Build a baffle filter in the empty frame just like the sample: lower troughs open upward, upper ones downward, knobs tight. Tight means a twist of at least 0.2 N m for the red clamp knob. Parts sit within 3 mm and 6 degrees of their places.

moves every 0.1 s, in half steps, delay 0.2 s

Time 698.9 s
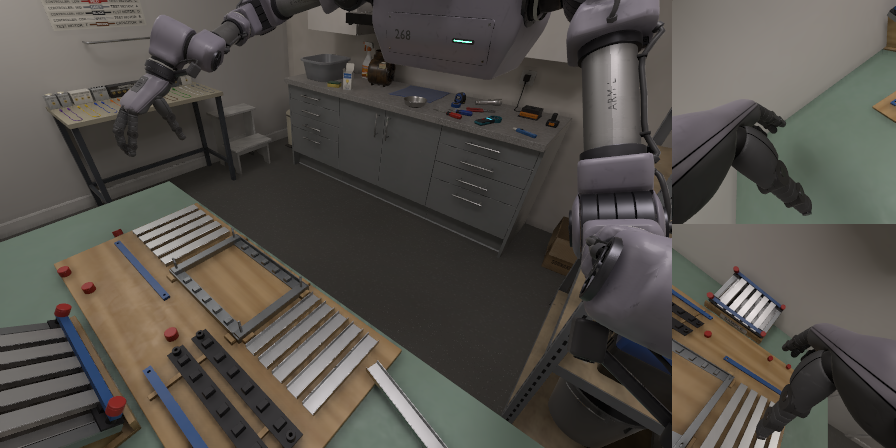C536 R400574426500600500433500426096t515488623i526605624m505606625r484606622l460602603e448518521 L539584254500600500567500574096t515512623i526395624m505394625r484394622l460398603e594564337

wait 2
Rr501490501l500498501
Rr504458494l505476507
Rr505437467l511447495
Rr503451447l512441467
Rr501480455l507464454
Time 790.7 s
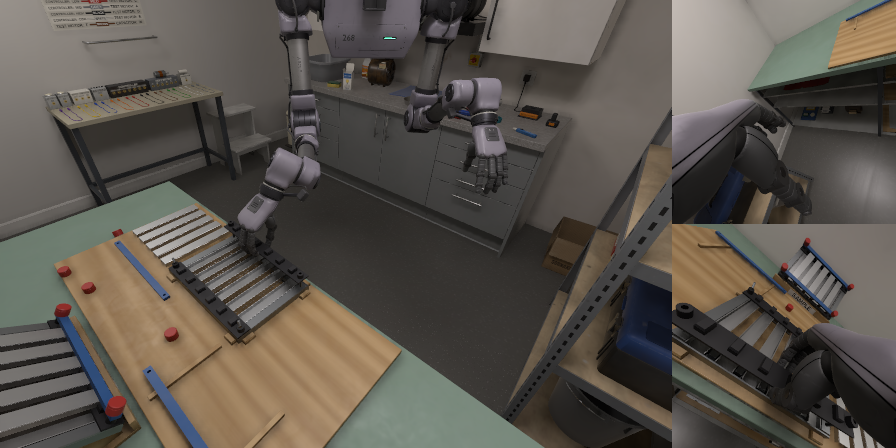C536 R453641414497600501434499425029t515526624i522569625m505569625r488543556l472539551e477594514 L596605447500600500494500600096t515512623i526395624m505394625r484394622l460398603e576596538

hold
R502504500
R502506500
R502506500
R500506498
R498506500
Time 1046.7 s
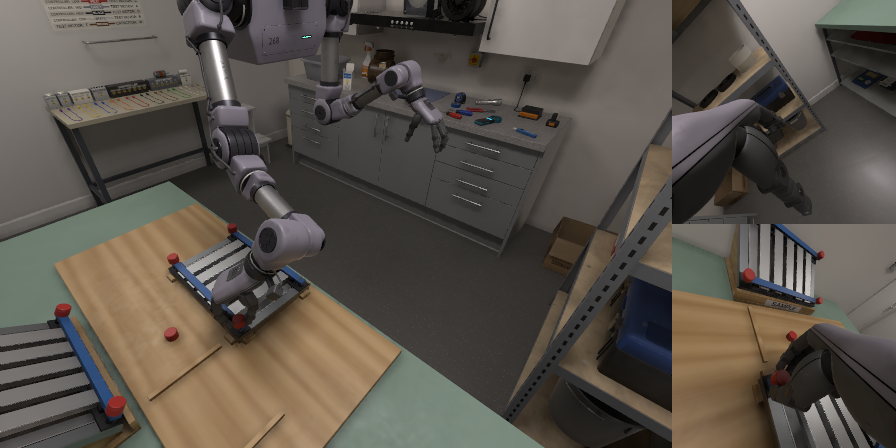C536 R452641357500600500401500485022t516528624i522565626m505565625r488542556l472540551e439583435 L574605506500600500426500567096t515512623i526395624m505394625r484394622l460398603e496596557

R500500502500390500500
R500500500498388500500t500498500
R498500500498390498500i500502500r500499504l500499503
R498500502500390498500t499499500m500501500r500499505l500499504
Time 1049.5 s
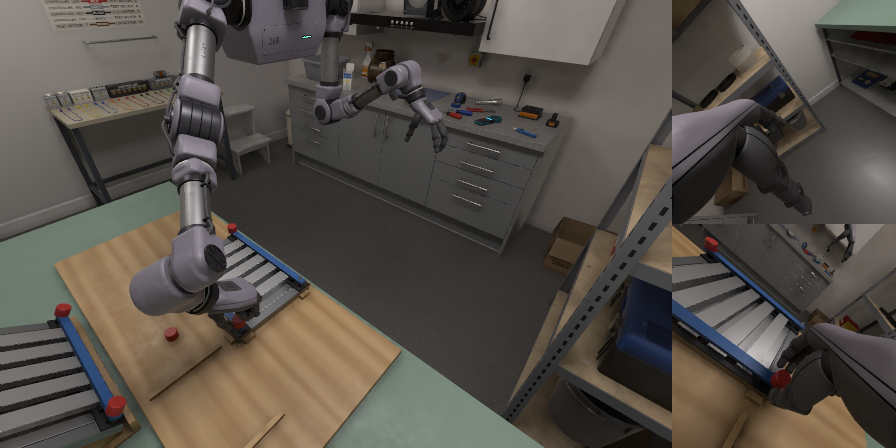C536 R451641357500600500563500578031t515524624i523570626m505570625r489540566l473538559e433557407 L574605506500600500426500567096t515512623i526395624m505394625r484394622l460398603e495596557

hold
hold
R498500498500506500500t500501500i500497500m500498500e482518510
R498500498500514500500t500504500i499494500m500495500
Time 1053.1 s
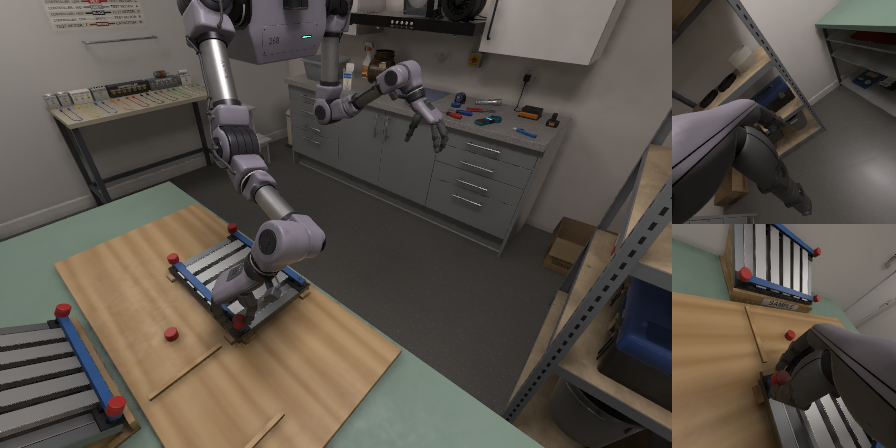C536 R452641356500600499400500496021t516529625i522564626m505565626r488542556l472540551e442579431 L574605506500600500426500567096t515512623i526395624m505394625r484394622l460398603e495596557

R500502504498390500500t500497500i500503500m500504500
R500500502498388500500t499495500i501506500m500505500r500499504l500499503
R500498500500386500500i501505499m500503500r500499505l500499505
R498498500500388500500t499498500i500502500r500499506l500498505
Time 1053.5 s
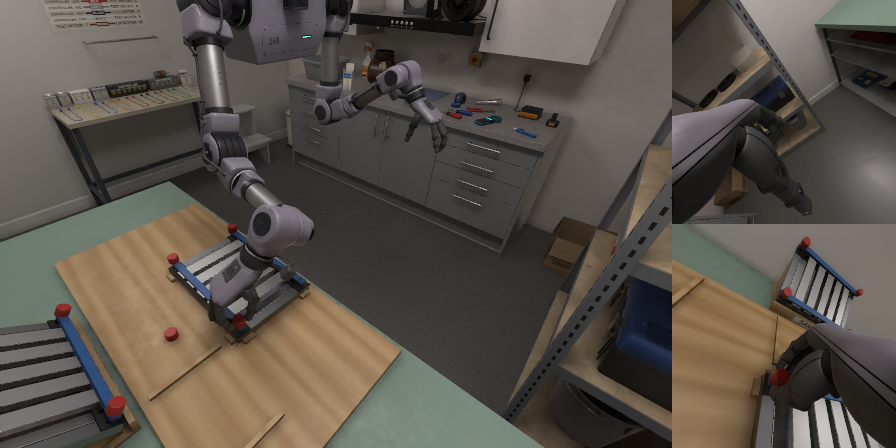C536 R452641357500600500426500433026t516527624i522567626m505568626r488542557l472539551e424589445 L574605506500600500426500567096t515512623i526395624m505394625r484394622l460398603e496596557

R500498500498388498500r500499505l500499505
R500500500500386498500i500499500r500500504
R498500500500390498500
R498498500500390496500
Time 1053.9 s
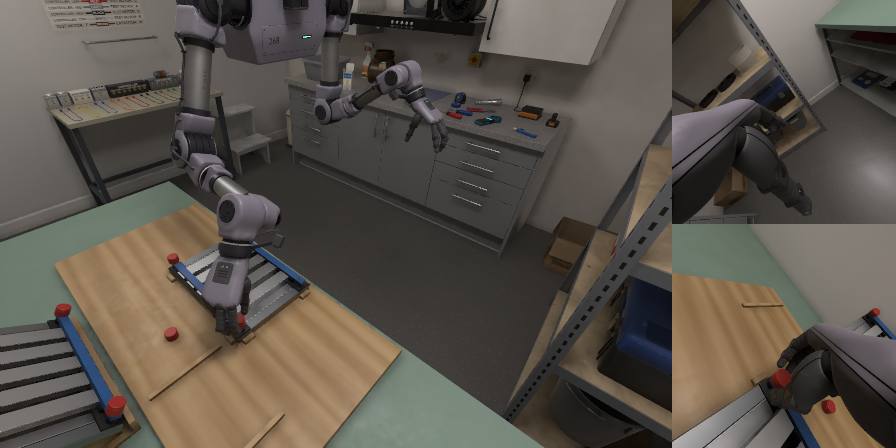C536 R452641357499600500491500400032t515524624i523571626m505570626r489540563l473537557e406588448 L574605506500600500426500567096t515512623i526395624m505394625r484394622l460398603e496596557

R496496500500396496500r500500501
R498496498502404498500
R498498496502406500500
R498498496502408498500
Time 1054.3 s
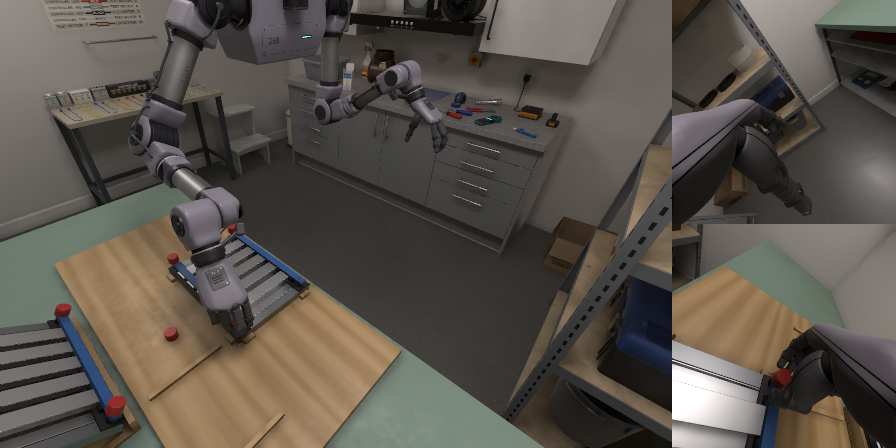C536 R451641358499600500566500425032t515524624i523570626m505570626r489540566l473537559e389578441 L574605506500600500426500567096t515512623i526395624m505394625r484394622l460398603e496596557

R498498496502408498500
R500498496502400498500
R502496494502392498500
R502496496502398500500
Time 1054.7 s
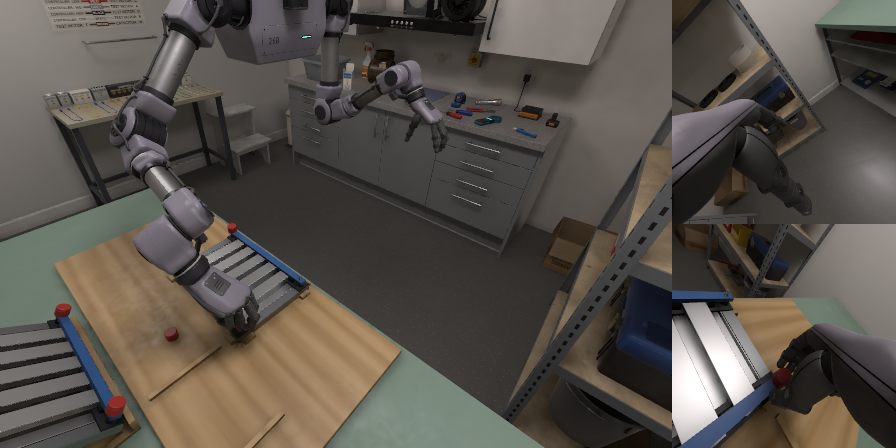C536 R451642357499600499600501494032t515524624i523570626m505570626r489540566l473537559e396571424 L574605506500600500426500567096t515512623i526395624m505394625r484394622l460398603e495596557

R502496500502406500500
R502496502504428500500
R504496502504452502500
R500498500502468504500
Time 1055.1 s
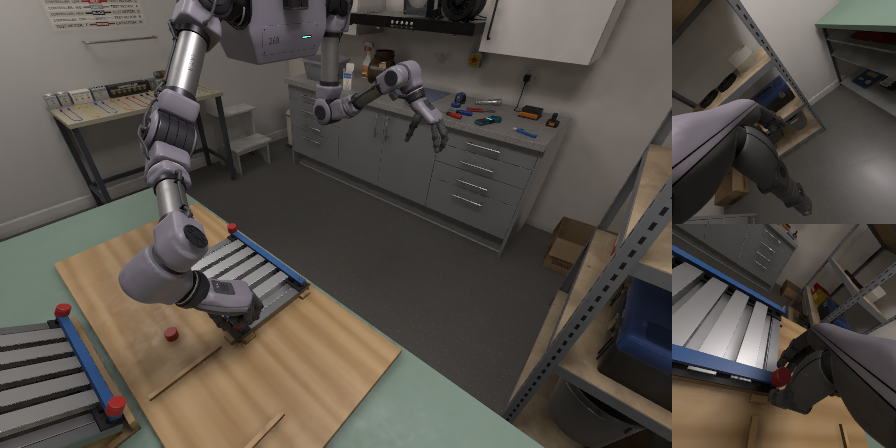C536 R451642357501600499578500562032t515524624i523570626m505570626r489540566l473537559e422564412 L574605506500600500425500567096t515512623i526395624m505394625r484394622l460398603e495596557

R502498502502478502500e566444470
R504496502
R500498504
R498498502500500502500e504494498
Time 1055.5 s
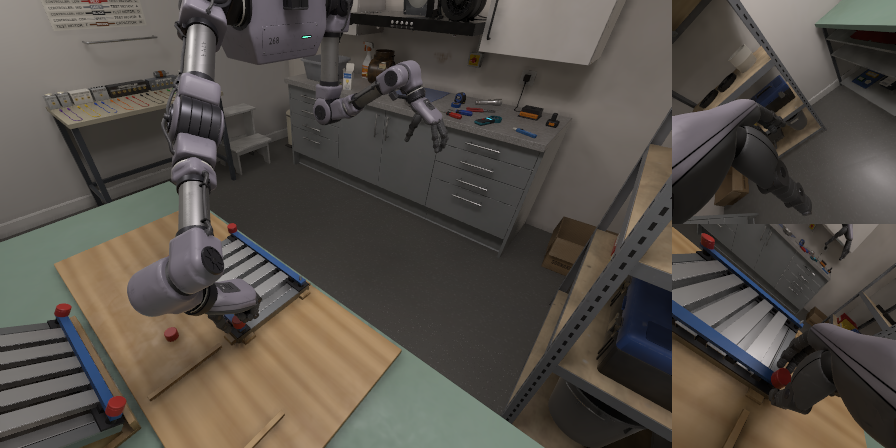C536 R451641357501600499563500577032t515524624i523570626m505570626r489540566l473537559e435556406 L574605506500600500426500567096t515512623i526395624m505394625r484394622l460398603e496596557

hold
hold
R500502498500506500500t500504500i500496500m500495500e478524512
R500502498500514500500t500505500i499494500m500494500e450548526
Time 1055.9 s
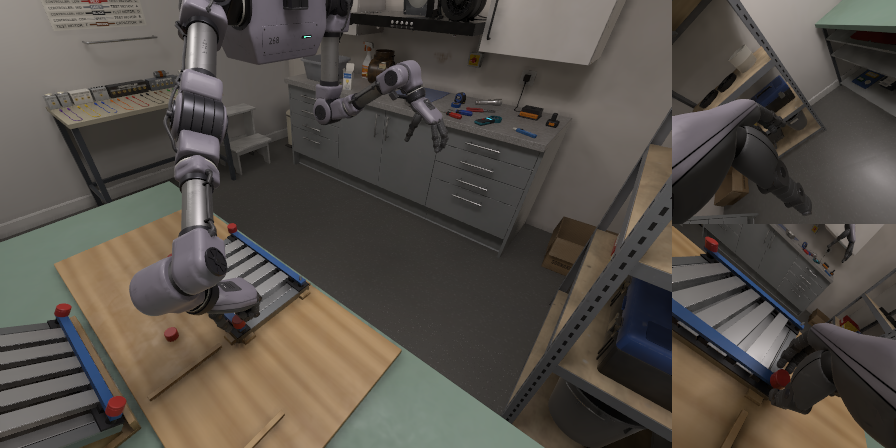C536 R451641357500600500563500578032t515524624i523570626m505570626r489540566l473537559e435555405 L574605506500600500426500567096t515512623i526395624m505394625r484394622l460398603e495596557

R498502502500532500500t500505500i499494500m500494500
R498500502500552500500t500505500m500494500
R498498502500558498500t500504500i500500499m500498499
R500500500500568498500t500501499i500497499m500497498
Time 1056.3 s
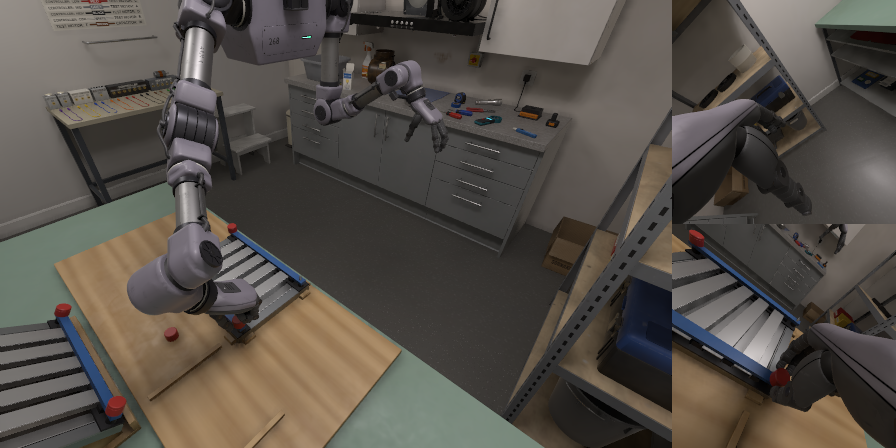C536 R451641357499600499572501569022t515528624i522566626m505565626r489540566l473537559e425564411 L574605506500600500426500567096t515512623i526395624m505394625r484394622l460398603e496596557

R500500500500590498500t501506498i500494499m500494498r500500499
R500500500498604498500t502512496i499491498m500492497r500500497l500500498
R498500500498602498500t502514496i499491498m500491497
R500500502498598496500t502514496r500500497l500500497
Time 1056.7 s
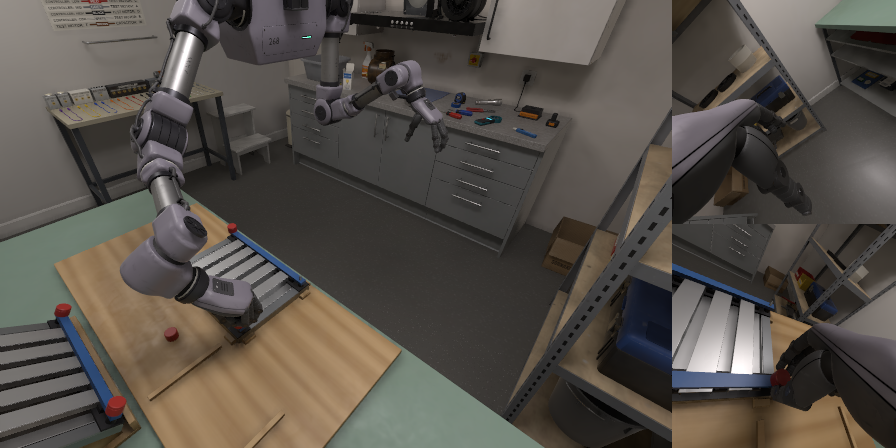C536 R451641357498600500599502513020t514529624i522564626m505564626r489540565l473537559e396571424 L574605506500600500426500567096t515512623i526395624m505394625r484394622l460398603e496596557

R500500502498594496500r500500497
R502500502498592498500m500492497l500500498
R502500500498594498500r500500497l500500498
R502500500498600498500
